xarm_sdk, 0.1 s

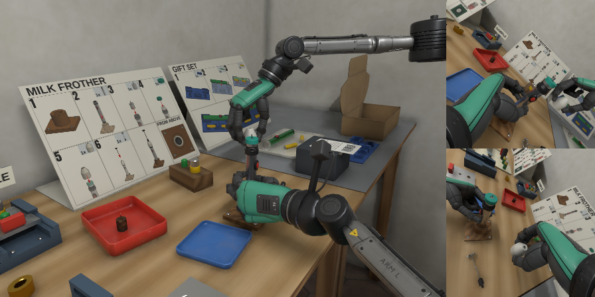R 601 -74 134, 0 0 -100, 58 82 0, 24, tips 15 25 124, 25 63 126, 6 64 125, -10 43 56, -22 42 51. L 528 37 89, 63 -76 -17, -77 -64 0, 17, tips 15 -28 124, 25 -60 126, 6 -61 125, -10 -43 56, -22 -41 51. Base. Camera 196 570 383, 56 -75 -34, -81 -59 -2
right.set_servo_cartesian([600.6, -73.7, 134.3, -179.9, 0.0, 144.9])
right.set_gripper_position(212)
right.move_thumb(14.9, 24.8, 124.4)
right.move_index(24.7, 63.3, 126.0)
right.move_middle(6.3, 64.1, 125.2)
right.move_ring(-10.1, 43.5, 55.8)
right.move_little(-22.1, 42.1, 50.9)
left.set_servo_cartesian([528.2, 37.4, 89.3, 179.8, -79.9, -49.9])
left.set_gripper_position(150)
left.move_thumb(14.5, -28.5, 124.1)
left.move_index(24.7, -60.0, 125.6)
left.move_middle(6.1, -60.9, 124.9)
left.move_ring(-10.3, -43.2, 55.7)
left.move_little(-21.9, -41.4, 50.7)
base.move(0.0, 0.0, 0.0)

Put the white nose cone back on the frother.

right.set_servo_cartesian([593.6, -63.9, 157.2, -179.8, -0.1, 144.9])
right.set_gripper_position(79)
right.move_thumb(16.9, 43.6, 119.6)
right.move_index(22.0, 53.2, 122.7)
right.move_middle(6.0, 57.0, 122.3)
right.move_ring(-10.2, 43.7, 55.5)
right.move_little(-21.7, 42.1, 51.0)
left.set_servo_cartesian([528.3, 37.3, 89.2, 180.0, -80.0, -50.0])
left.set_gripper_position(13)
left.move_thumb(17.3, -47.4, 118.1)
left.move_index(22.0, -47.6, 120.8)
left.move_middle(5.6, -54.1, 122.0)
left.move_ring(-10.7, -42.6, 56.1)
left.move_little(-21.1, -40.6, 51.2)
